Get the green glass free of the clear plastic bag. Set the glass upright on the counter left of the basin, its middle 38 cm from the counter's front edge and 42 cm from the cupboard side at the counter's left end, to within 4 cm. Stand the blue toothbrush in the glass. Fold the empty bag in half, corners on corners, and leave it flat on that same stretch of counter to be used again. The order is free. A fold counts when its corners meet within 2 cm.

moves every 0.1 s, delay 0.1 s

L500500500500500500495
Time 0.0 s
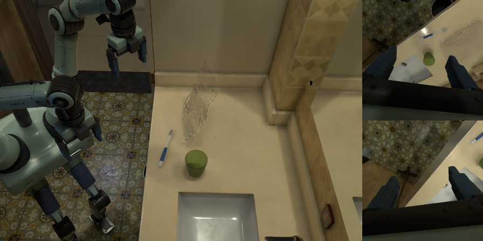C550 R426710398500600500572500569094e354669400 L458682455500600500572500569094e406662491

L502511501500493502500
L504528503499483504495
L508543503498474506500
L510548503498470507495
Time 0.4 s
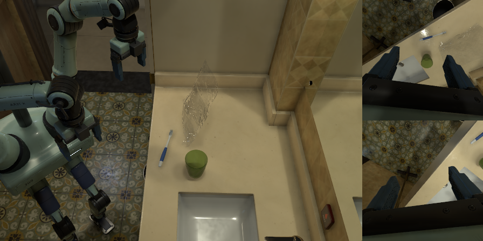C550 R426710398500600500572500569094e354669400 L459690455496600499560503580084e403662492

L511549503498469508500
L512550503498469508495
L513550504498469507500
L513548503498470507496
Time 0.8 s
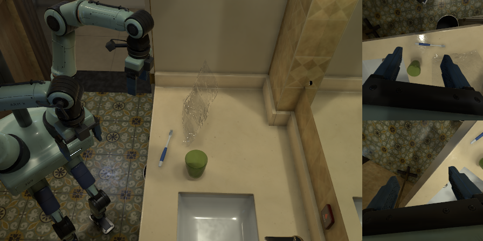C550 R426710398500600500572500569094e354669400 L463707457488599493525510596074e403662492

L512548503498470507500
L511548503498469507495
L511548503498469507500
L511547503498469507495
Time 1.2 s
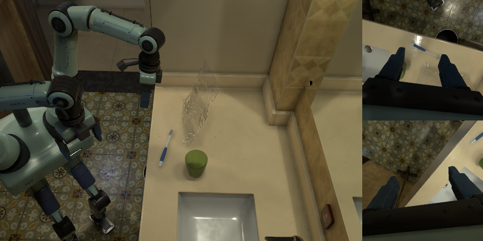C550 R426710398500600500572500569094e354669400 L467723457484598486491512599065e406662491

L512547502498470507500
L512548503498470507495
L512549503498470507500
L512549502498469507495
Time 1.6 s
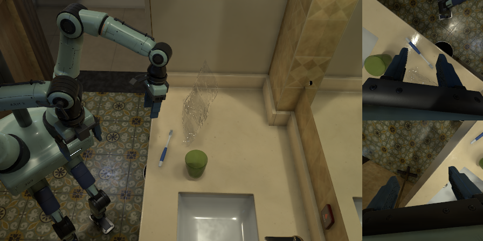C550 R426710398500600500572500569094e354669400 L471740458481596477454512588055e412664492

L513549501498469507500
L514549501498469507495
L514549501498469507500
L514549501498470507495
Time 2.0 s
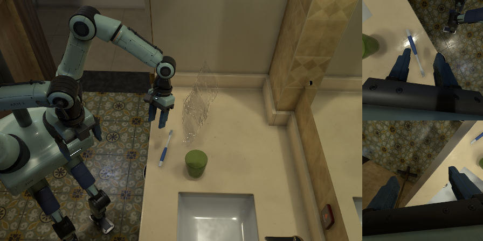C550 R426710398500600500572500569094e354669400 L476757459483593468424508564045e420667493

L514550501498469507500
L514550501498470507500
L512539501498476505500
L507522501499486503500
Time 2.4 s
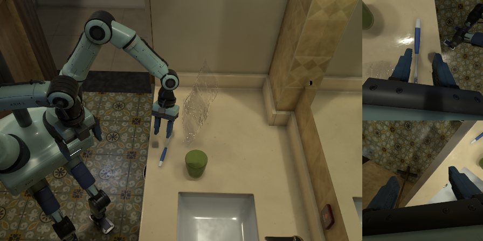C550 R426710398500600500572500569094e354669400 L481775459488591460405501531040e431673495

hold
hold
hold
L500502500
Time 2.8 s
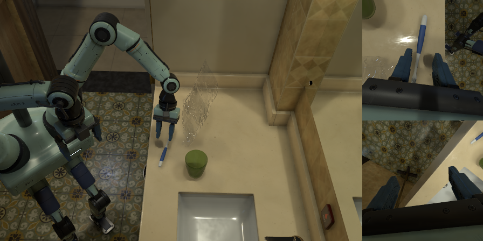C550 R426710398500600500572500569094e354669400 L482779459490591459403500523040e434675496

L503512500
L505524500e517514507
L506530501
L505529503500499500500
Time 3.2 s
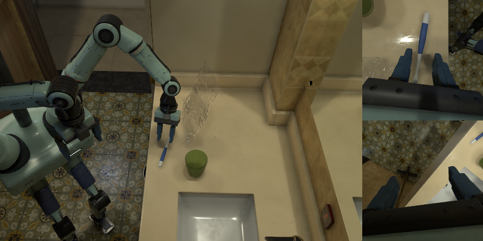C550 R426710398500600500572500569094e354669400 L483785459490591459403500524040e439679498

L503525503
L501522502
L500515500
L500507500
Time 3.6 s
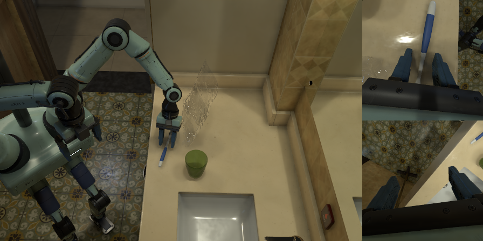C550 R426710398500600500572500569094e354669400 L484793460490591459403500523040e443683499

hold
L500501500500500500493
hold
hold
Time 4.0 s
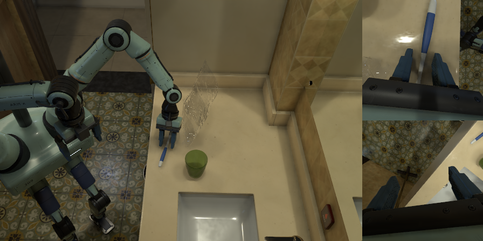C550 R426710398500600500572500569094e354669400 L484793460490591459403500523033e443683499

L500501500500500500493
hold
L500501500500500500493
hold
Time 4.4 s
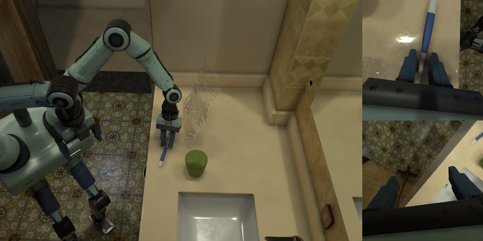C550 R426710398500600500572500569094e354669400 L484793460490591459403500523020e443683499

L500501500500500500493
hold
L500501500500500500495
hold
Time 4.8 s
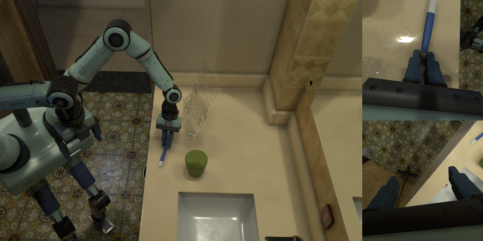C550 R426710398500600500572500569094e354669400 L484793460490591459403500523010e443683499

L500501500500500500497
hold
L500501500500500500497
L500501500500500500497
L500501500500500500497
L500501500500500500497
L500501500500500500497
L500501500500500500497
L500501500500500500497
L500489499500501500497
L500468499500501499497
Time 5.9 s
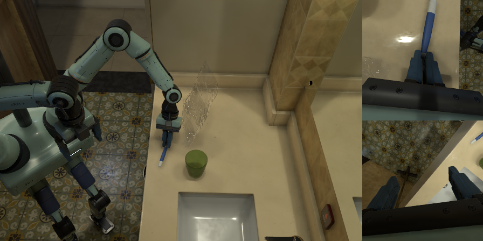C550 R426710398500600500572500569094e354669400 L484793460490591459403500523010e443683499

L502453496502506497497
L505454493505512494500
L507465489507519491500
L509474488508523489500
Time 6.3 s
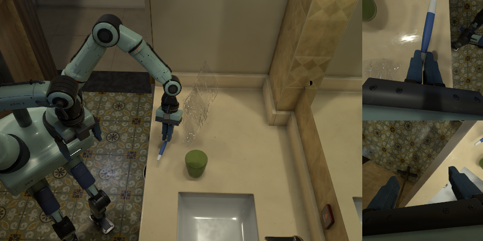C550 R426710398500600500572500569094e354669400 L485779459491592463405504532010e436677497

L509478488509525488500
L508478488510526488497
L508478488510525488497
L510478488510525488497
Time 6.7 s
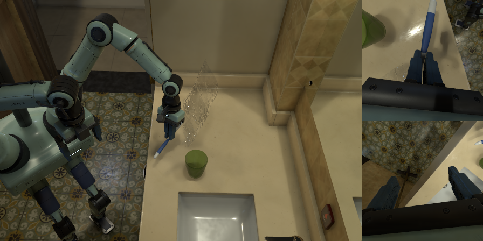C550 R426710398500600500572500569094e354669400 L488770454496597478423512563010e432673493

L511479488509525488497
L512478488509526487497
L512478488509526487500
L512478487509526487497
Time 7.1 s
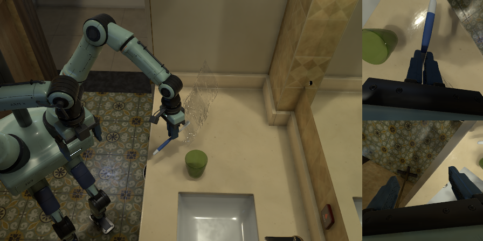C550 R426710398500600500572500569094e354669400 L492763450505599487445513583010e431672492

L511478486510525488497
L511479486510525488497
L512478486509524486497
L514479486509522485497
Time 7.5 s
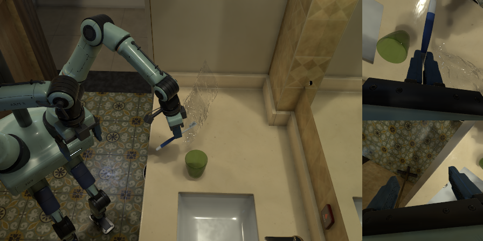C550 R426710398500600500572500569094e354669400 L496755445517598496476508597010e430671490

L518479484507518482497
L523480481506514480497
L529480479504510477497
L534480477503505474497
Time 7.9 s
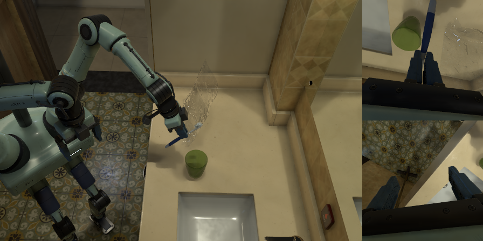C550 R426710398500600500572500569094e354669400 L503748440538592499499502600010e428671489

L537481474501502472497
L538481472499501470497
L530484475499501475497
L518490485499500485497
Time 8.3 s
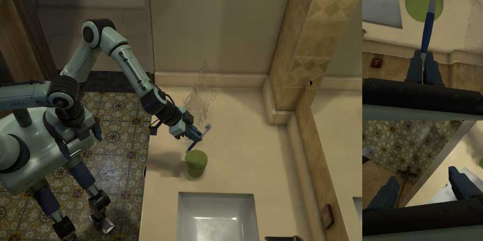C550 R426710398500600500572500569094e354669400 L516741431567574499502500600010e431672486

L507496494499500494497
L502499500499500499497
L500501500500500500497
hold
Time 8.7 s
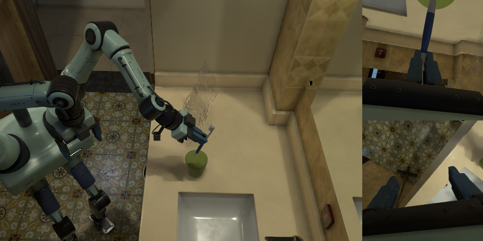C550 R426710398500600500572500569094e354669400 L519739428573568498503500600010e433673485

hold
hold
L500513500500500501500
L500526500500500503497e512508499
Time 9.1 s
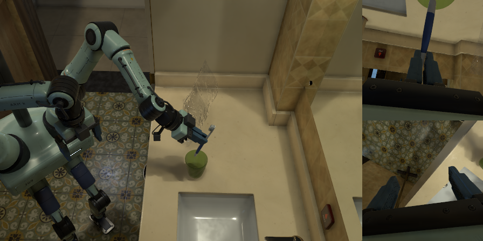C550 R426710398500600500572500569094e354669400 L519740428573568498502500600010e433674485

L500538499500500504497
L500539499500500504497
L499540500500500504497
L499540501500500504497
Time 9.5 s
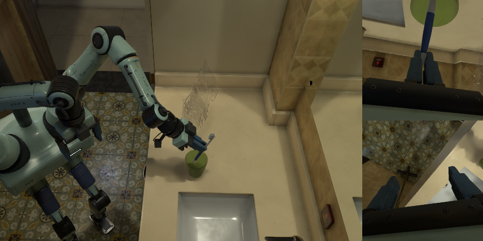C550 R426710398500600500572500569094e354669400 L519754428569572498502500600010e439678483

L498539501500500504497
L498536501500500504497
L498524501500500503497
hold
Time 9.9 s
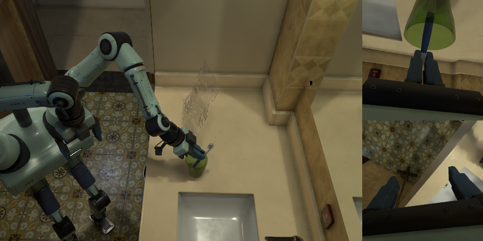C550 R426710398500600500572500569094e354669400 L518765428566575498502500600010e443681482

hold
hold
hold
L500500500500500500525
hold
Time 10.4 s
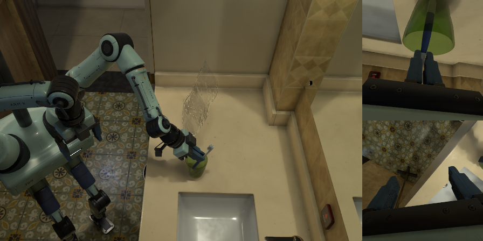C550 R426710398500600500572500569094e354669400 L518767428566575498502500600010e444682481

hold
hold
L498499500500500500509
L487492500
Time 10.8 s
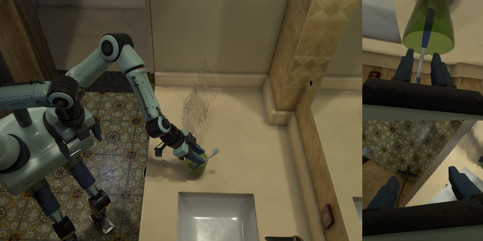C550 R426710398500600500572500569094e354669400 L518767428566575498502500600044e444682481

L474485500500500500513
L466485499500500498500
L465492499500501494519
L468506500500501489500
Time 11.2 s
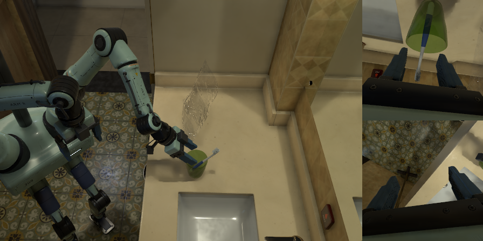C550 R426710398500600500572500569094e354669400 L509763428567574498502500600071e439678483

L470517502500502484518
L471524503499502481500
L473523501499503481500
L481515500498502487500
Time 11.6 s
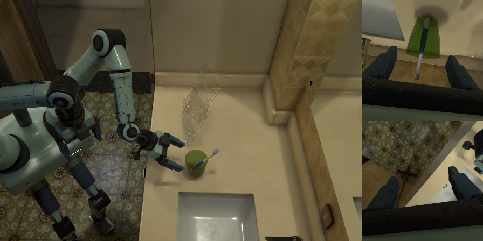C550 R426710398500600500572500569094e354669400 L497769429581558496505499600094e441679480

hold
hold
hold
L516511499
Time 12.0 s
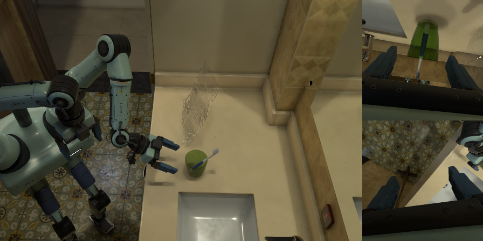C550 R426710398500600500572500569094e354669400 L495771429585553495506500600094e443681478

L532521499e522522498
L541526499
L539524499
L535521498
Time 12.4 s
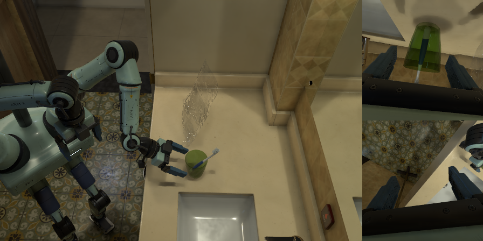C550 R426710398500600500572500569094e353669400 L505778428584553495506500600094e448687478

L532519498
L522513498
L512506499
hold
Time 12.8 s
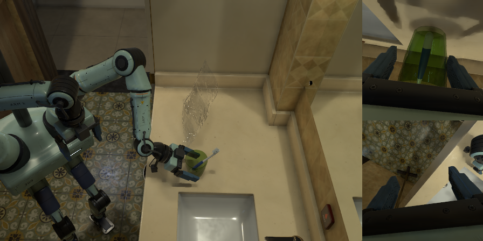C550 R426710398500600500572500569094e353669400 L515784428584554495506500600094e454694477

L500499500
hold
L500500500500500499493
hold
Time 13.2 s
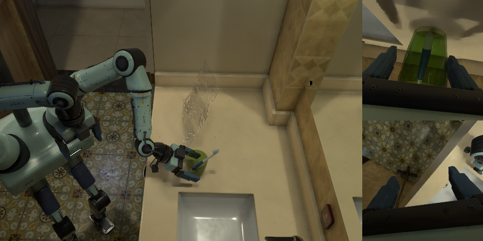C550 R426710398500600500572500569094e354669400 L516784428585553495506500600087e454694477

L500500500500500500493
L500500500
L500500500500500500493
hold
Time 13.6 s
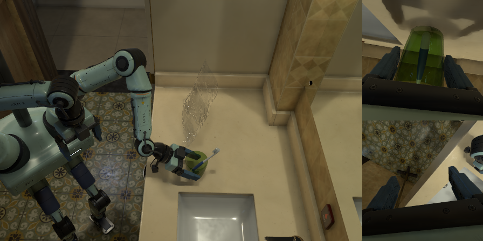C550 R426710398500600500572500569094e354669400 L516784428585553495506500600082e454694477

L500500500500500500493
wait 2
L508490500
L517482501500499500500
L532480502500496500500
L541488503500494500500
